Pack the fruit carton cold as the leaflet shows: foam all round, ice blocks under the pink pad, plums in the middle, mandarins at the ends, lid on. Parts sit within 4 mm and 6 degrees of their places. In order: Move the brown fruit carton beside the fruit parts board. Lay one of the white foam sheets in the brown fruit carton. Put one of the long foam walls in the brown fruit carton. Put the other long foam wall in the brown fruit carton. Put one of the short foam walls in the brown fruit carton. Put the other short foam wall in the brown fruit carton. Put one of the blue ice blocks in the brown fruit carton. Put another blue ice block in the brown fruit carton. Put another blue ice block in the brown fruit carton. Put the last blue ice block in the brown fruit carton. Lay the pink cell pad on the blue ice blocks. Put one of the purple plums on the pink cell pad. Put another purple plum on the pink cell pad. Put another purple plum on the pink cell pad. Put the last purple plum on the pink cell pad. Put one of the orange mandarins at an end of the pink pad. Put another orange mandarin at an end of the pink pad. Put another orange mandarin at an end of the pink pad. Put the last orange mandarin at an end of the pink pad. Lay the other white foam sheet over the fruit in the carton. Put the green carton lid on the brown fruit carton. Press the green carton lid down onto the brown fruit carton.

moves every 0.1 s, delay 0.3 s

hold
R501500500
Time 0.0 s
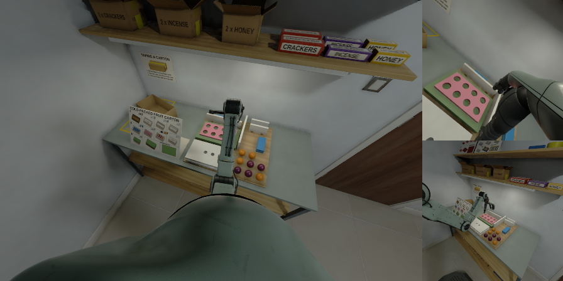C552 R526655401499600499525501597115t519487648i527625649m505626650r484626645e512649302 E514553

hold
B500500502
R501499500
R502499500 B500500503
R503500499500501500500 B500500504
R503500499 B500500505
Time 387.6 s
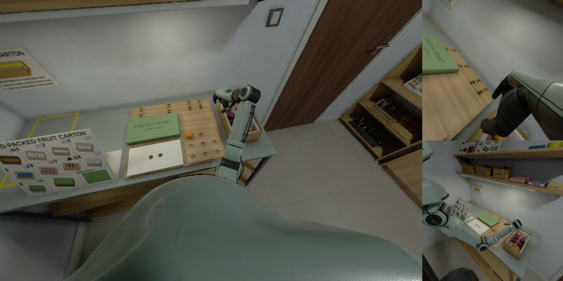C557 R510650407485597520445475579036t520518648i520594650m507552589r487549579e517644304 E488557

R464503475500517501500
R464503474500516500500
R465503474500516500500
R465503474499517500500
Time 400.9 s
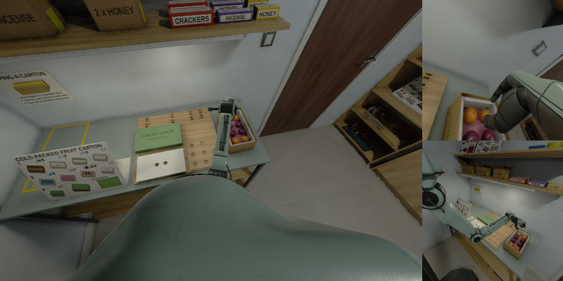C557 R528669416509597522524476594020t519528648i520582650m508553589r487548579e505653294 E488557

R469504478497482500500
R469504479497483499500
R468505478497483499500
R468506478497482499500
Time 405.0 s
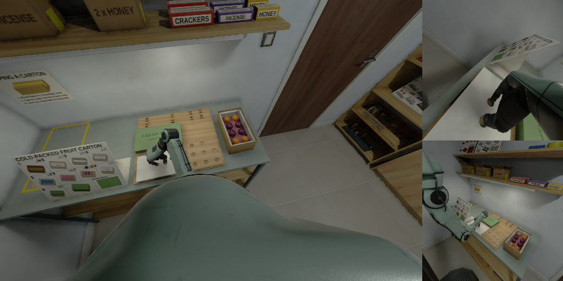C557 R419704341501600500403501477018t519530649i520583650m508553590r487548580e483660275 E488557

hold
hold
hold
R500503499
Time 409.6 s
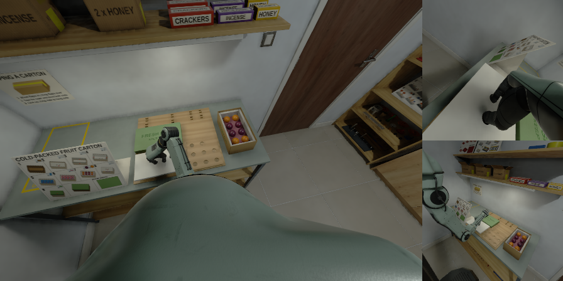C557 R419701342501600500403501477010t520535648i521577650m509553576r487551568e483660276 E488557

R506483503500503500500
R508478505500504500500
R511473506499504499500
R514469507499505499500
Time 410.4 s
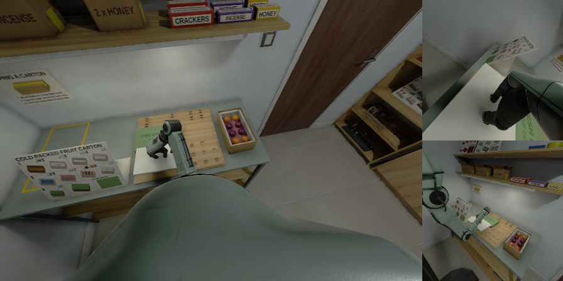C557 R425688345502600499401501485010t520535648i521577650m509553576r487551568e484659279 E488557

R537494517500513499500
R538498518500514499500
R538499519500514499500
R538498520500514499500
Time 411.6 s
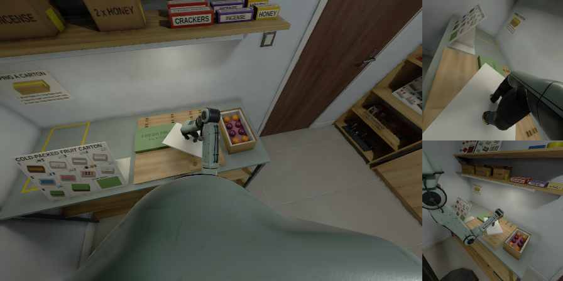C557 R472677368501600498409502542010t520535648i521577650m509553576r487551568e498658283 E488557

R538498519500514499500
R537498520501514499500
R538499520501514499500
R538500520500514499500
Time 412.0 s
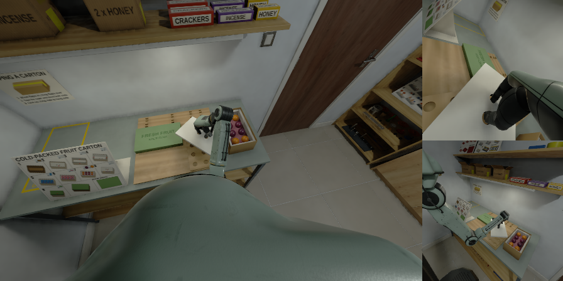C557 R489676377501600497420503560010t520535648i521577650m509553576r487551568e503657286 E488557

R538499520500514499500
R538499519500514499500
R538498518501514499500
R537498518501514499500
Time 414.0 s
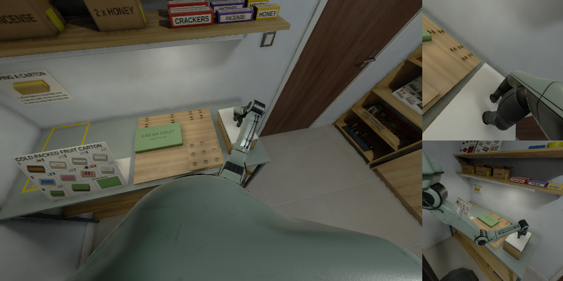C557 R544682404501600496477504597010t520535648i521577650m509553576r487551568e521646300 E488557

hold
hold
R499501500
R499503501
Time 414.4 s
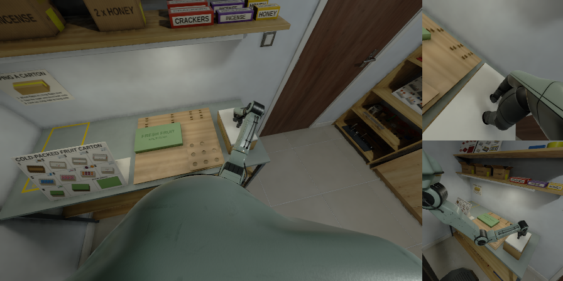C557 R544684404501600496478504597010t520535648i521577650m509553576r487551568e521646300 E488557

R499504501501500500500
R500503501502500500500
R500503500
R500503499501500500500
hold
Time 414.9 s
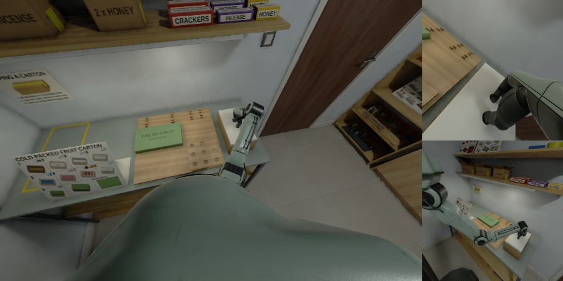C557 R543685404501600497478503597010t520535648i521577650m509553576r487551568e520647299 E488557

R500500500
hold
hold
R500502500
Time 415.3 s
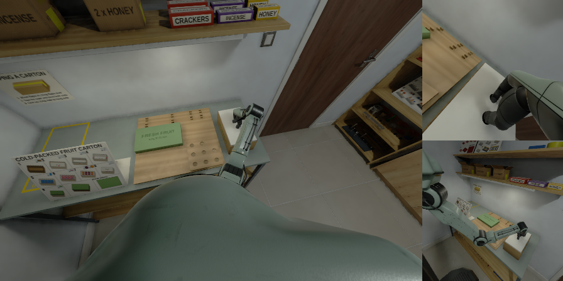C557 R543686404500600498478502597010t520535648i521577650m509553576r487551568e520648298 E488557

R500504500501500500500
R500505500
R501505500501500500500
hold
hold
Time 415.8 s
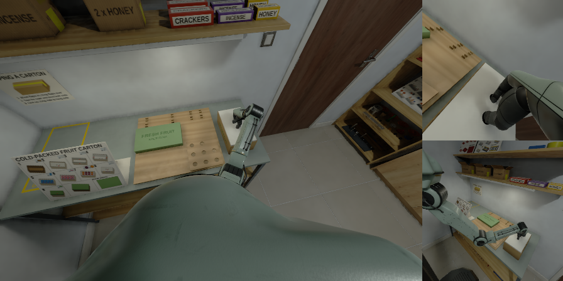C557 R543687404500600499478501597010t520535648i521577650m509553576r487551568e520648298 E488557

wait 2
Rt501509498i501491498
Rt500502500i500498500
Rt500499500i500501500
hold
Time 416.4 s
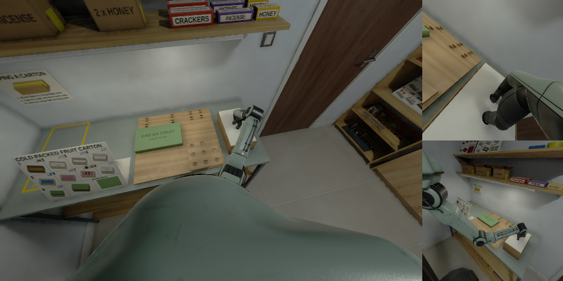C557 R544688404500600500478500597012t519534649i520578651m509553576r487551568e520648298 E488557

Rt500499500i500501500
Ri500501500
Rt500496500i499503500
Ri499503499
Rm500500501r500500501
Rt501500500i500501500m500499507r500498506
Rt500501500r500497508
Rm499500507r500498508
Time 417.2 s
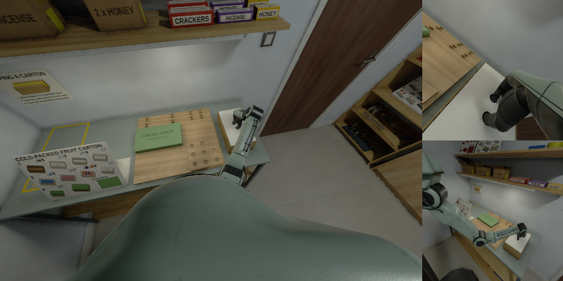C557 R544688404500600500478500597018t519530649i520581650m509553576r487551568e520648298 E488557

Rm499501505r500500506
Rm500501504
Rr500500502
R500498500m500500503r500500501
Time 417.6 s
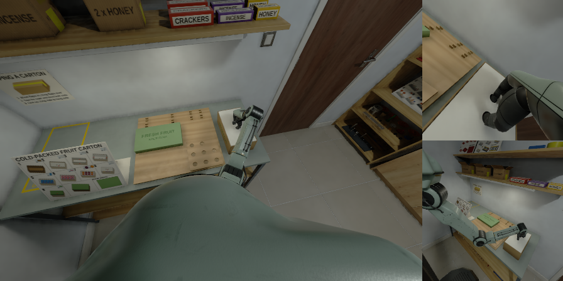C557 R544688404500600500478500597018t520530649i520582650m508552584r487548576e520648298 E488557

R499493499r500500501
R498488499
R495483500m500500502
R488480501
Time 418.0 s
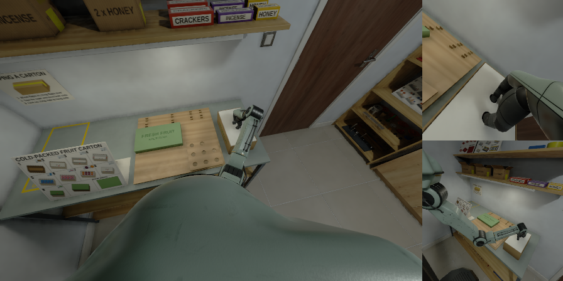C557 R544687404500600500478500597018t519531649i520582650m508553588r487548579e520648298 E488557

R477480501499500500500m500500501
R471483500498500500500
R472486500498500500500
R478489500498500500500
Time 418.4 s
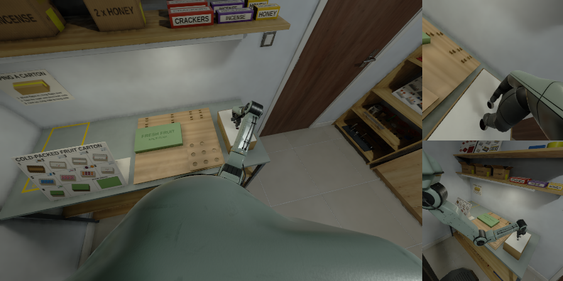C557 R540680404501600500478500597018t519531649i520582650m508553590r487549580e519648298 E488557

R484492500
R491495500
R496499500
hold
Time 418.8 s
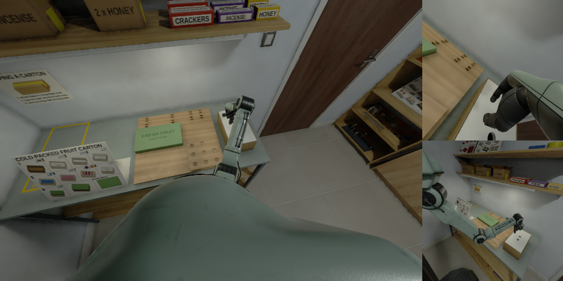C557 R529674404501600497478503597018t519531649i520582650m508553590r487549580e515648300 E488557

hold
R500499500
Rt500499500i500501500
Rt500492502i501510502m499500510
Rt500478502i503523502m498509532
Rt500466501i507534500m497540554
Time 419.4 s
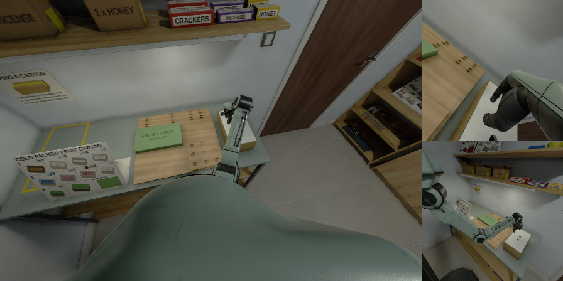C557 R527673404501600497478503597018t519531649i520582650m508553590r487549580e514648300 E488557

Rt501468498i509531497m498566548
Rt500477496i508520496m501554527
Rt500489497i504509498m503534504
Rm503516499
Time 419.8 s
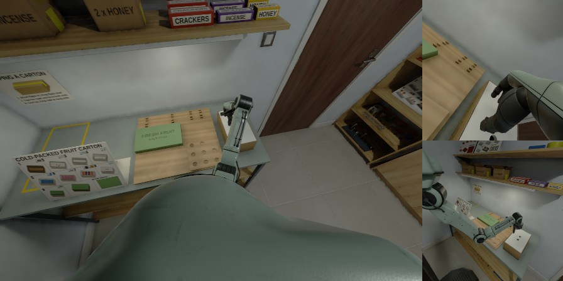C557 R527673404501600497478503597054t519510651i523605653m506562624r487549580e514648300 E488557

hold
hold
hold
hold
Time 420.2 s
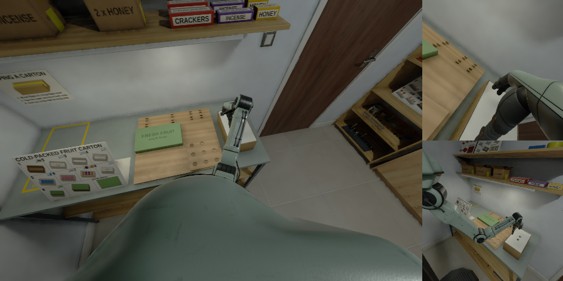C557 R527673404501600497478503597115t519488648i531626649m508621649r487549580e514648300 E488557

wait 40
R495501500
R488502500499500500500
R481503500
R474503500499500499500
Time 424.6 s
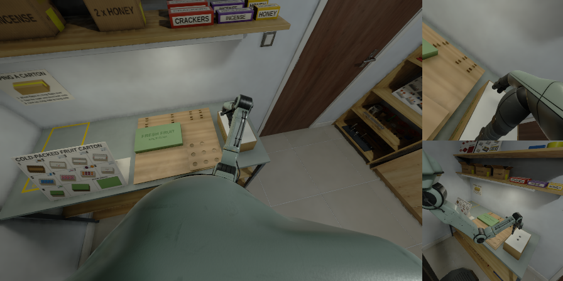C557 R527673404501600497478503597115t519487647i531625649m508626649r487549580e514648300 E488557

R466503499498500499500
R461503499498500500500
R457504500498500500500
R454505501498500500500
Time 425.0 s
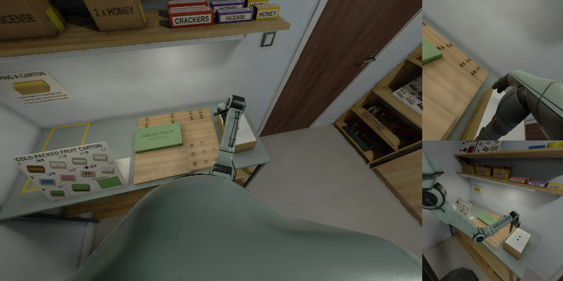C557 R517675404501600495478505597115t519487647i531625649m508626649r487549580e510649300 E488557

R452505502497500500500
R450505501497500500500
R450504501498500499500
R451504501498500499500
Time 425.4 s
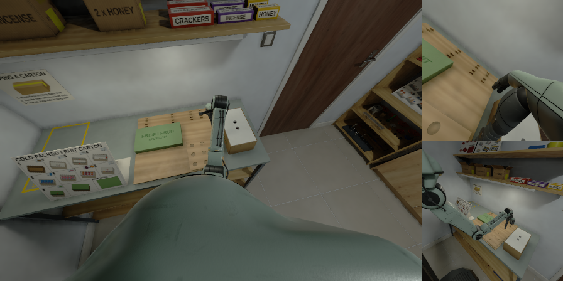C557 R498677404502600492478508597115t519487647i531625649m508626649r487549580e502650300 E488557

R451504502498500500500
R451504503498500500500
R451504503498500500500
R450503502498500500500
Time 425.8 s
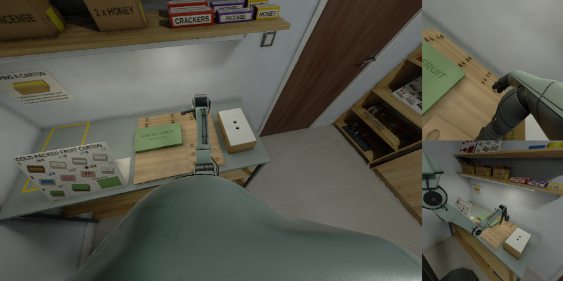C557 R476678405503599488479513597115t519487647i531625649m508626649r487549580e493649302 E488557

R450503501498500500500
R450504500498500500500
R450505501498500500500
R450506501498500500500
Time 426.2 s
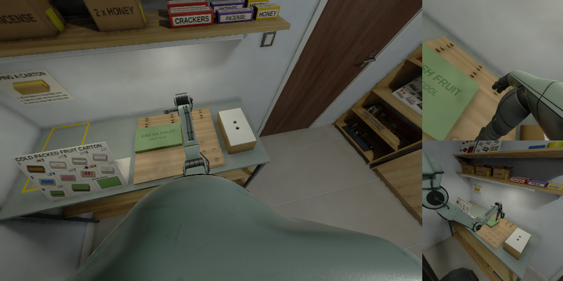C557 R454680406503599484479517596115t519487647i531625649m508626649r487549580e483645305 E488557

R452507501498500500500
R454508501498501500500
R458510501
R461514501499500501500
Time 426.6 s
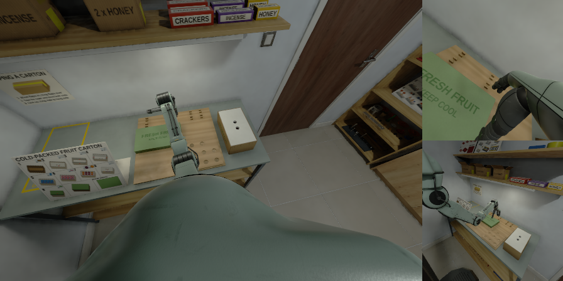C557 R432683406504598480479521596115t519487647i531625649m508626649r487549580e472639309 E488557

R465517502499500500500
R469518503499500500500
R476519502
R483519501
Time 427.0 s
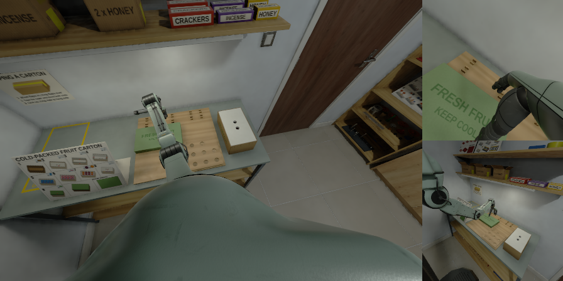C557 R413688406504597476480524595115t519487647i531625649m508626649r487549580e462631314 E488557

R492519500
R498517500
R501514500
R501511501
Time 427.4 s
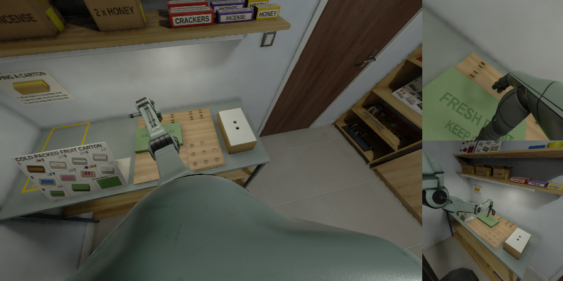C557 R403697407505597475480525595115t519487647i531625649m508626649r487549580e454621318 E488557

hold
R500502500
hold
hold
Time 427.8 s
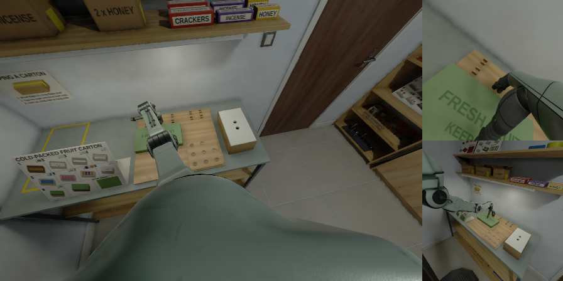C557 R403703407505597476480525595115t519487647i531625649m508626649r487549580e453618320 E488557

hold
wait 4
R501500497
R502501493
R502502490
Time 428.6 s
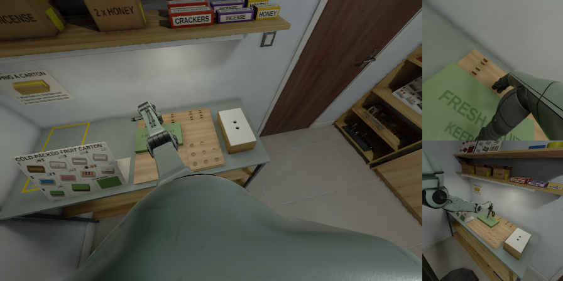C557 R403703407504597476480524595115t519487647i531625649m508626649r487549580e453618320 E488557

R503501489
R504500486
R505500482
R505500477
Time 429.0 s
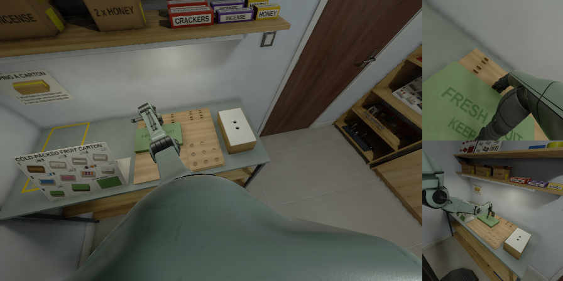C557 R404703404504597476480524595115t519487647i531625649m508626649r487549580e454624316 E488557

R506500473
R506500472
R507500472
R507501471
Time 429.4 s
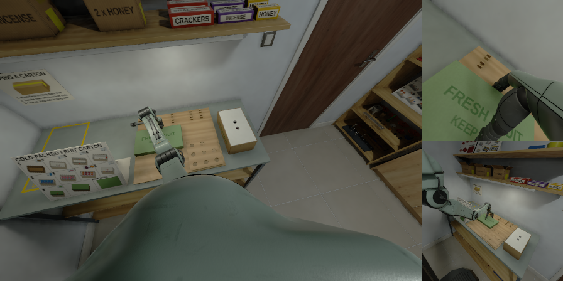C557 R406703396504597476480524595115t519487647i531626649m508626649r487549580e458635308 E488557

R507501471
R507501471
R508501471
R507501472
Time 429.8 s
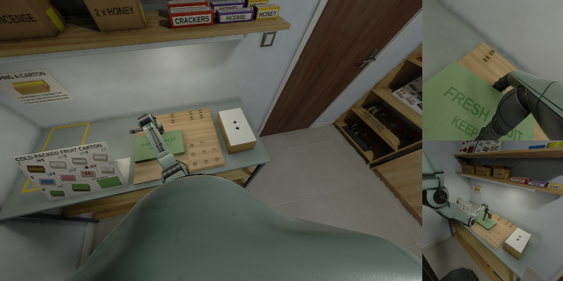C557 R409703384504597477480524595115t519487647i531626649m508626649r487549580e463646296 E488557

R507501472
R507500471
R507499472
R507499472
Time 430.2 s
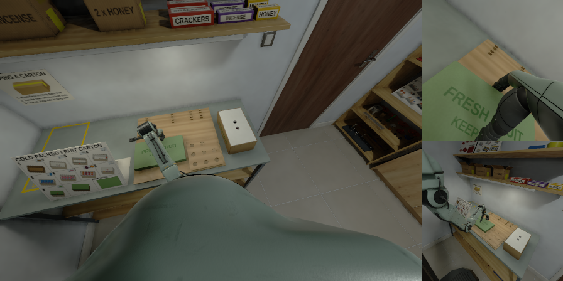C557 R412703371504597477480524595115t519487647i531626649m508626649r487549580e468653286 E488557

R506500472
R507501472
R507502472
R506501474
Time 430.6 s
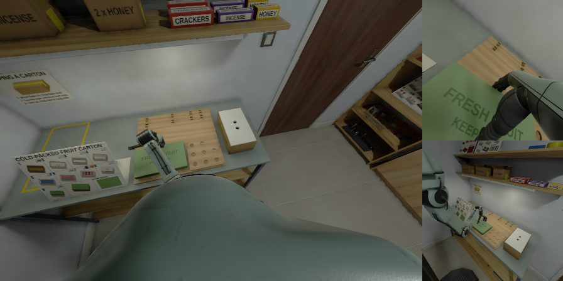C557 R415703359504597477480524595115t519487647i531626649m508626649r487549580e473658276 E488557

R505500477
R504501482
R502501488
hold
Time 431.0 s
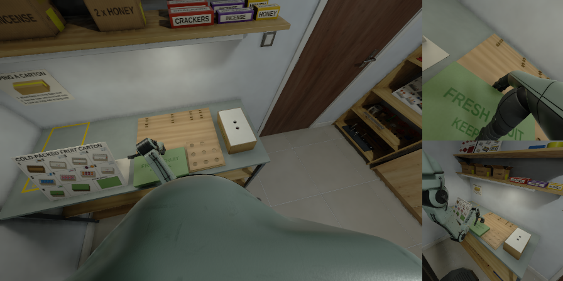C557 R418703347504597477480524595115t519487647i531626649m508626649r487549580e479662267 E488557

R500500499
hold
hold
hold
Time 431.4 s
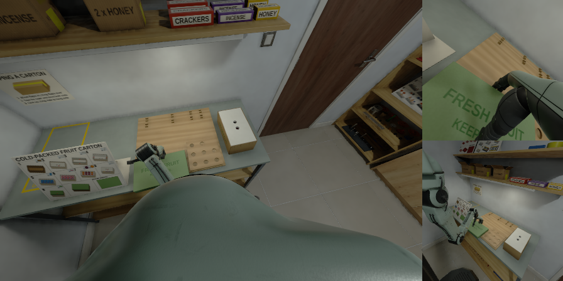C557 R419703341504597476480524595115t519487647i531626649m508626649r487549580e481663263 E488557

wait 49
R500495501
R500489502
R500481503
R500474502
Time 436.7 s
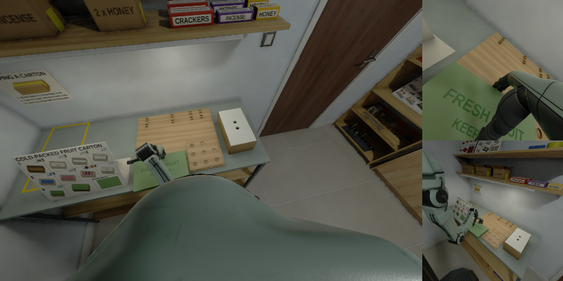C557 R419703341504597476480524595115t519487647i531626649m508626649r487549580e481663263 E488557

R501469494
R503467485499499499500
R504471479500494497500
R504478477501489495500
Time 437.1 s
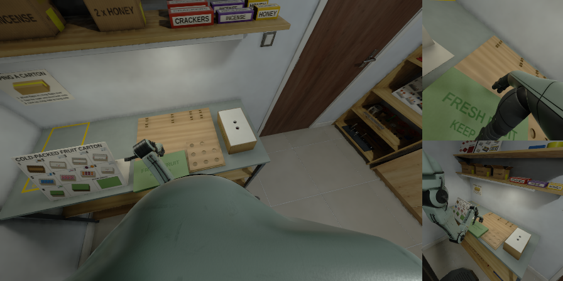C557 R419695342504597476480524595115t519487647i531626649m508626649r487549580e479662265 E488557

R503489480501486493500
R501497483501484493500
R501500484501484492500
R502500484501484492500
